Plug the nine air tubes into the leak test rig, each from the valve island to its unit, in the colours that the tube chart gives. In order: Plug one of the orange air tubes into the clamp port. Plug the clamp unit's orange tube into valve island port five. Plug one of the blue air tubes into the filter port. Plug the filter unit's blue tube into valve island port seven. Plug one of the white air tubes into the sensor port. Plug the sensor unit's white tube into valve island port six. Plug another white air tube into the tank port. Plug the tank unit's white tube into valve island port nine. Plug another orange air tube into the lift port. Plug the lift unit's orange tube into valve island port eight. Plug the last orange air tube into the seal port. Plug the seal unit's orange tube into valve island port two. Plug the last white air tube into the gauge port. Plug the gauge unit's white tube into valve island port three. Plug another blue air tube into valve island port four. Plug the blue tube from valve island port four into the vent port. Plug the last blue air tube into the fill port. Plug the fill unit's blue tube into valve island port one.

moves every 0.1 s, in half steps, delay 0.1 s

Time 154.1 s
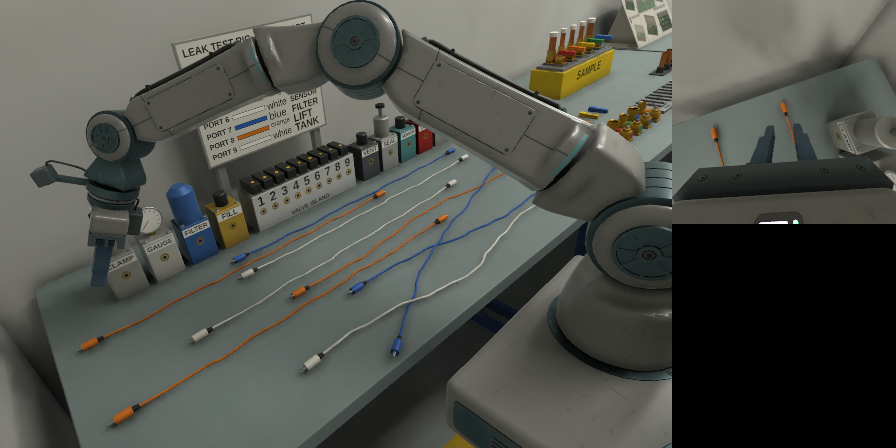C532 R392596382458588478456500590026e505526389

R451570480499494504500
R468562488
R479544493500500502500
R490522498
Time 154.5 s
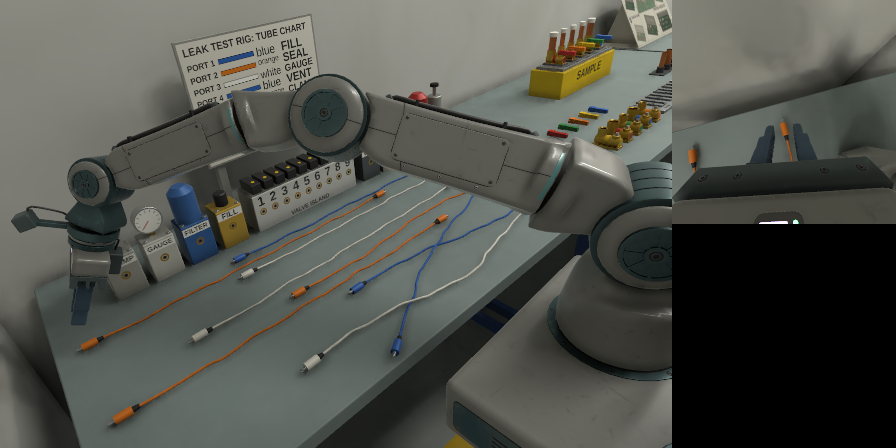C532 R382610378457587476452500587026e494544385

hold
hold
hold
hold
R502520499
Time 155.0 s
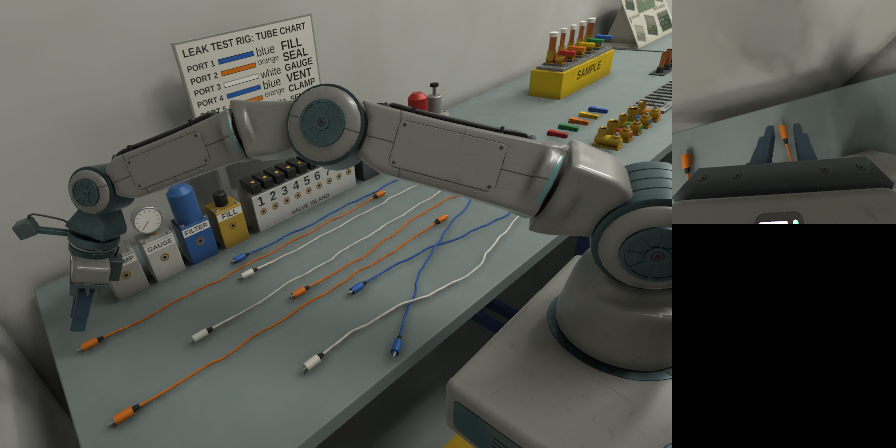C532 R381612378456587476452500588026e493547384

R503540497501500502500
R503546497
R502540499
R502530500
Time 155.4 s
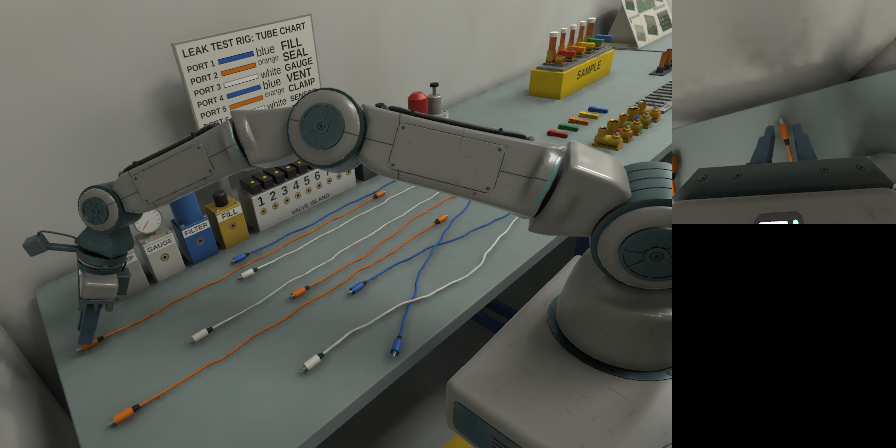C532 R382619377456586476452499588026e493548385

R500520500
R500510500
R500504500500500500474
R500502500
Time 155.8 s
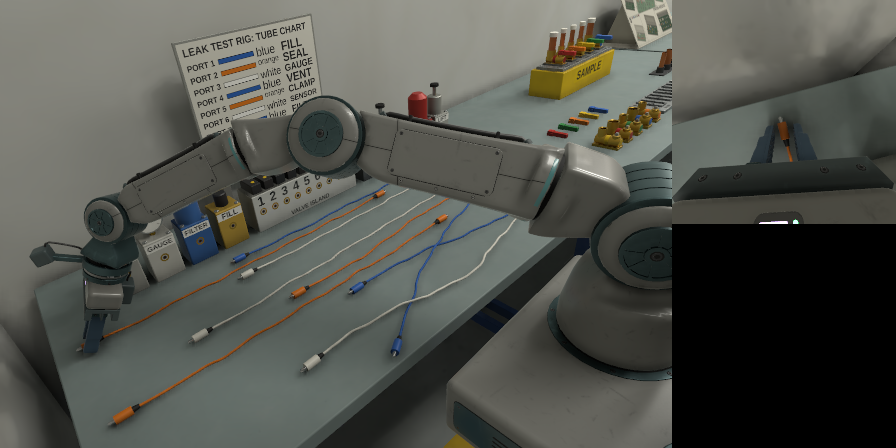C532 R382623377455586476452499588026e493551385

hold
hold
R502496500
R503480505
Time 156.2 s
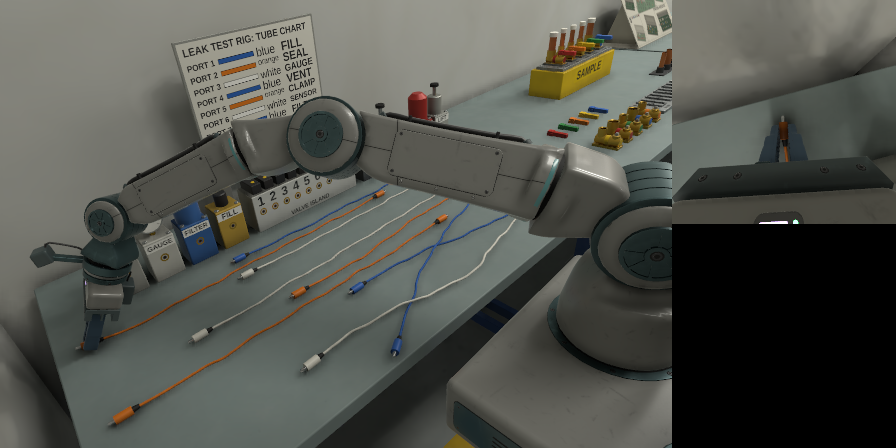C532 R382623377455586476452499588012e493551385

R505458512500502500500
R511438521500510500500
R518430529500520500500
R522446528499532498500
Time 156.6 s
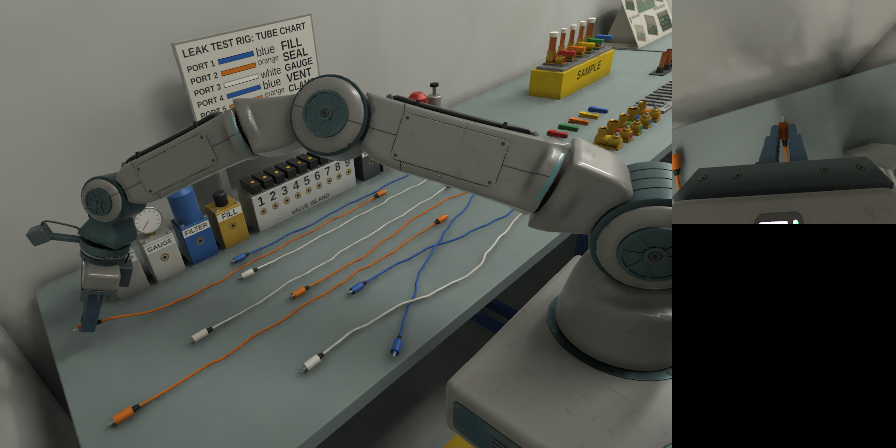C532 R383613381454586479457499590012e495545386

R525472523499542498500
R524490518500546500500
R524494520502548500500
R524498520500548498500
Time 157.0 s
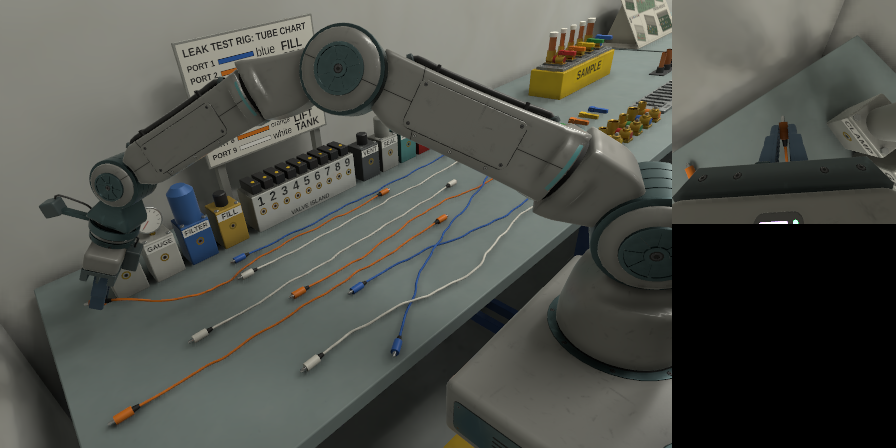C532 R389608385450586493487500599012e500530384

R522502518500548498500
R522504518500548500500
R522504518502546500500
R520504519502546500500
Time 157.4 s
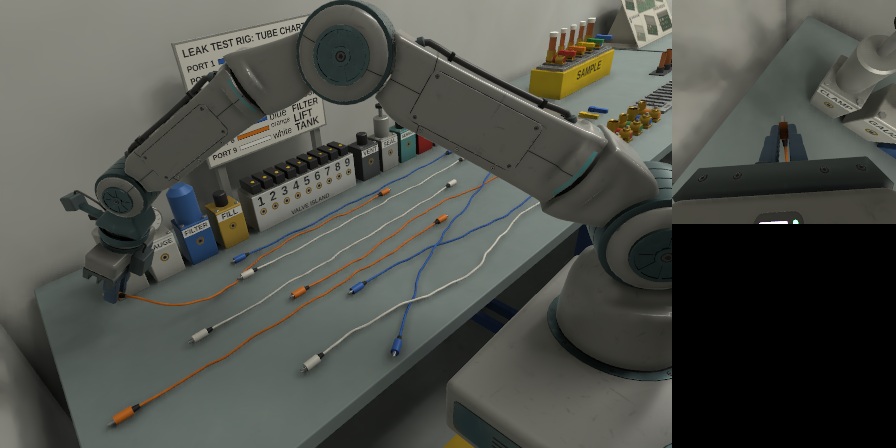C532 R394608389451586511523500597012e501522373

R518504521500548500500e492498449
R513506522500548500500e488508454
R508508527500548498500
R497514530500546498500
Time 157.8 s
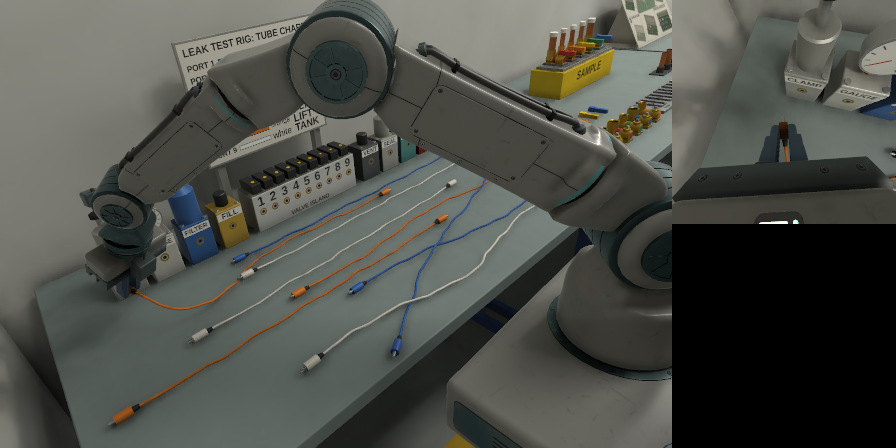C532 R397609394458586528555500583012e500521362

R488516532502542500500
R481516535502532500500
R478510530500518500500
R487506521500508500500
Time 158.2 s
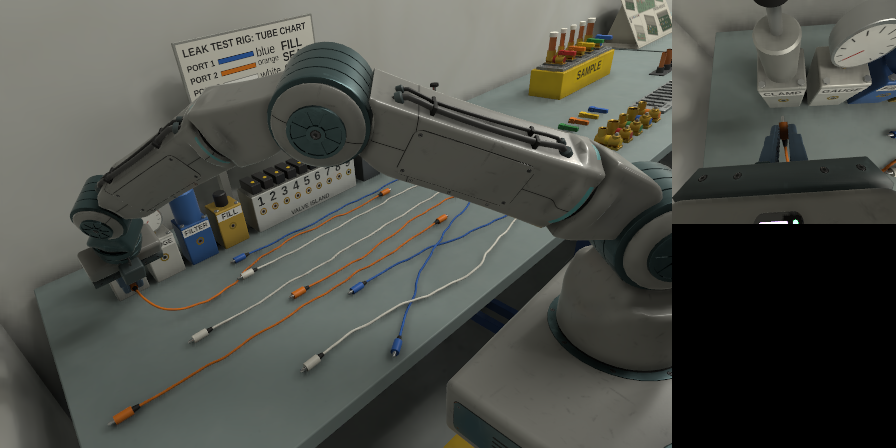C532 R394612401468586538576500565012e494531357

hold
hold
R500500498
hold
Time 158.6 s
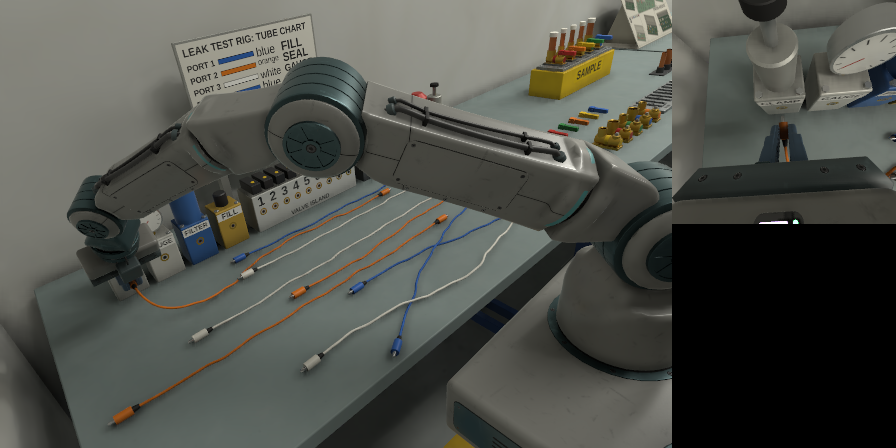C532 R393613403468586539577500563012e492535358

R498500500
R494500507497502497500
R488500514493502494500
R486498517493502496500
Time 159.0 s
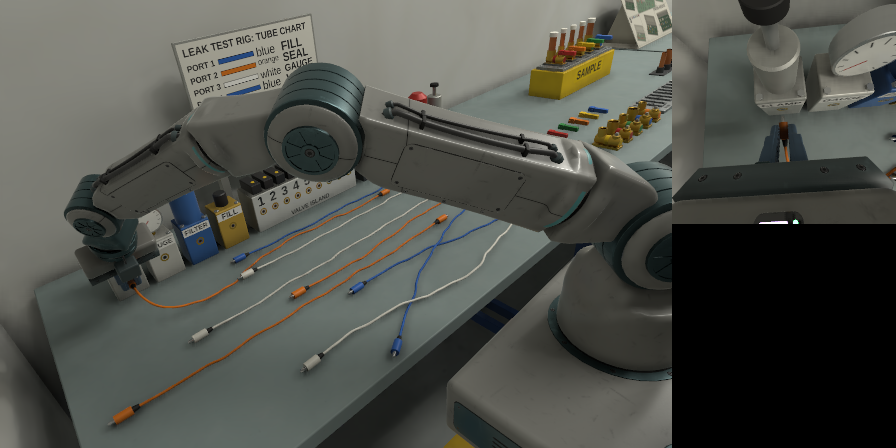C532 R392613403470587538578500563012e492536359

R486498517
R483498519
R482498522
R488500514
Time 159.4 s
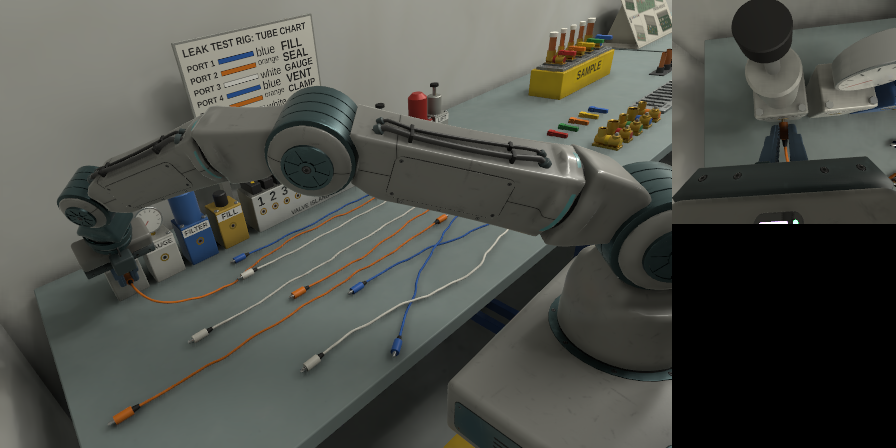C532 R390613406473589535579500562012e490543364

R500500498
hold
hold
R502500499
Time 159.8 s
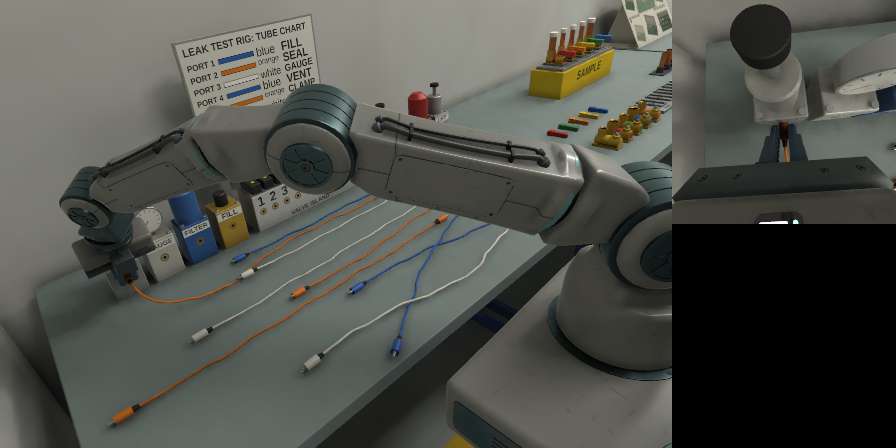C532 R390613407471589536578500562012e490543364

hold
R501500496
hold
R501500496500498500511
hold
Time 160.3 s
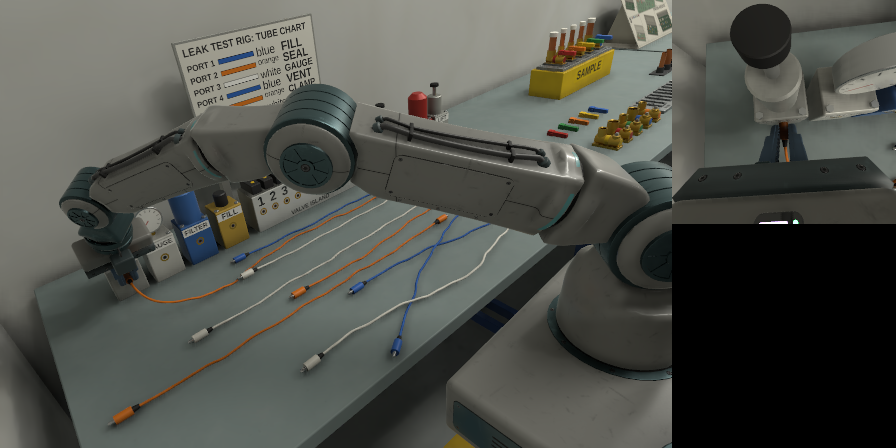C532 R390613407471589536578500562012e490542364

R500498498500500500500
hold
R504496499
R514480491500502500500
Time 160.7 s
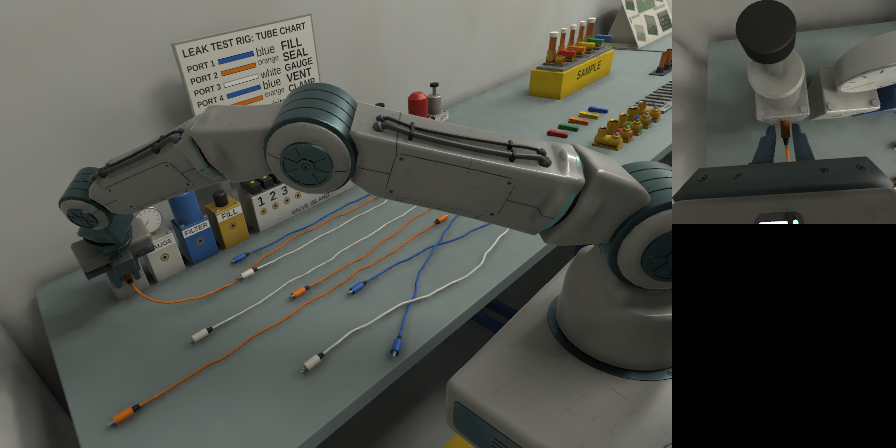C532 R390613406471589536578500563023e490542364

R531464489500506500500
R563466513500518500500
R589476542499530498500
R600486561499536498500
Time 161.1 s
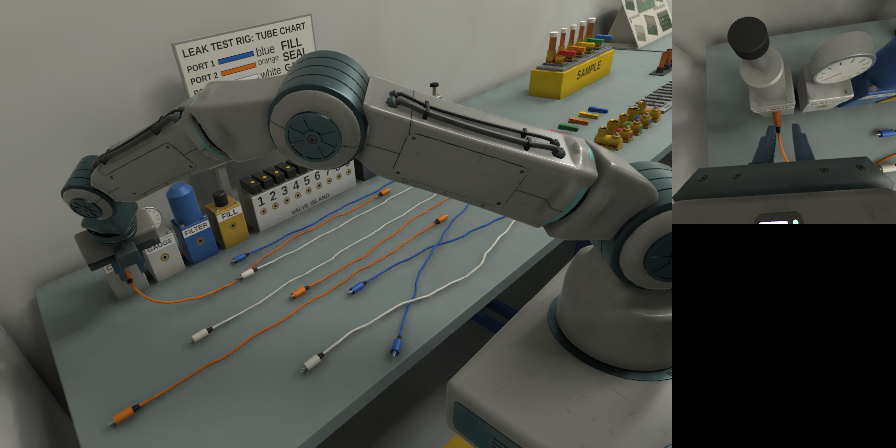C532 R397608406473588538582500558023e494532360

R605494569498540500500
R606496573498542500500
R606496573500540498500
R604496572500540498500
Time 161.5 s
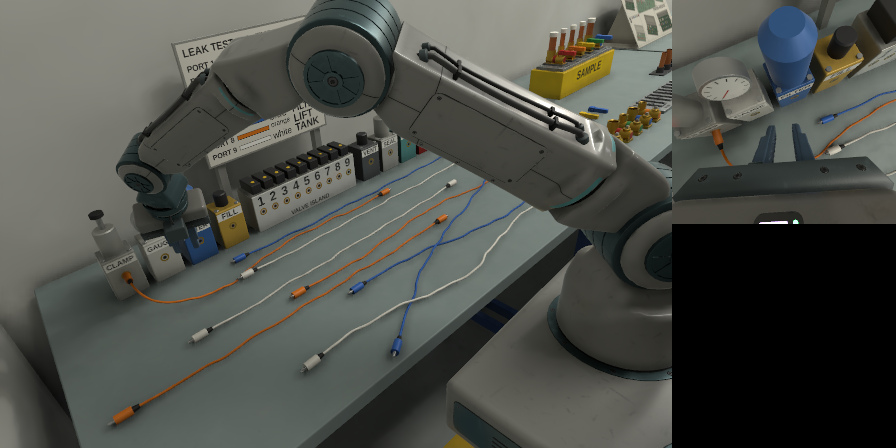C532 R420606420485589543595501532023e501519360

R604496571498542500500
R604496572498542500500
R604496572498540500500
R604496571499540498500
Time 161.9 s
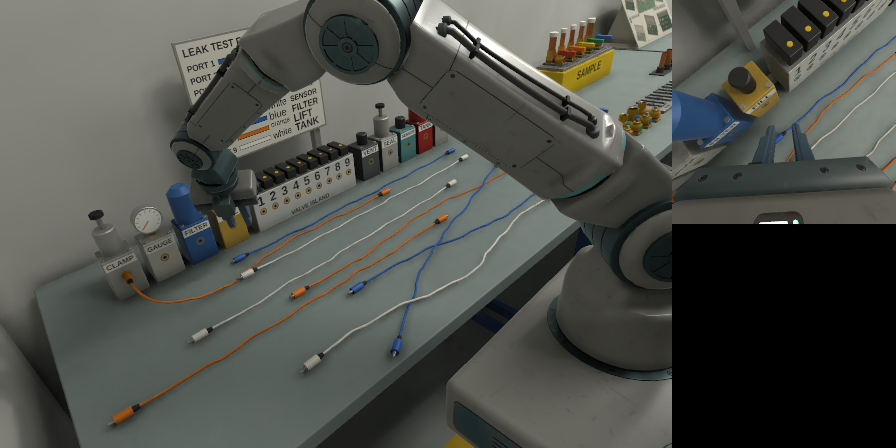C532 R443605435498590544600501502023e506513363

R602496570500540498500
R602496570500540500500
R602496572500540500500
R604496572498540500500
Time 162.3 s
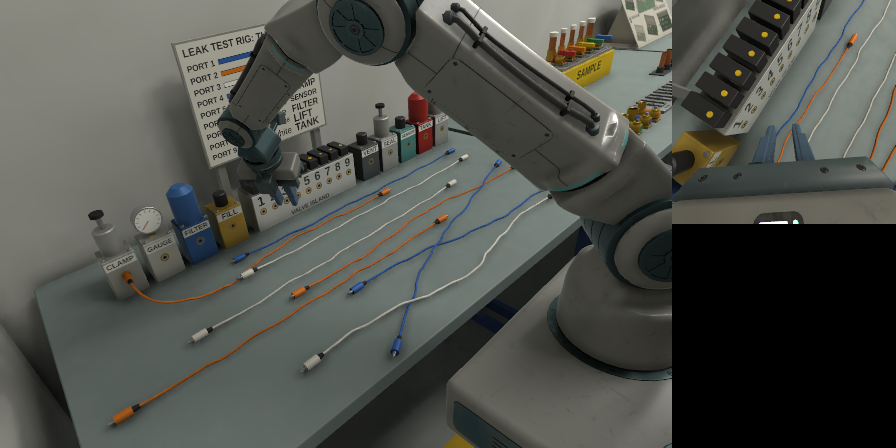C532 R465604450512590542596501472023e510510368

R604498571498542500500
R606496573500542500500
R606496573500540500500
R600504570500538502500
